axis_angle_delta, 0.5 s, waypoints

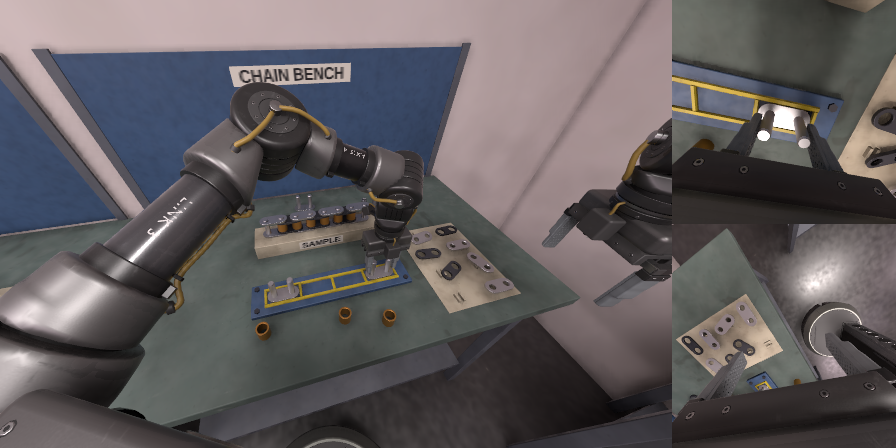R 448 -332 231, 0 0 -100, -98 -18 0, 110. L 535 -24 50, 0 1 -100, 44 -90 0, 60. Base. Camera 133 17 535, 74 15 -66, 20 -98 0

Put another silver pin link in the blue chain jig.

right position: 0.0 0.0 0.0
left position: 0.0 0.0 -0.1; rotation: -0.99 -0.15 0.01 0.5; gripper: 7.2
base: 0.0 0.0 0.0
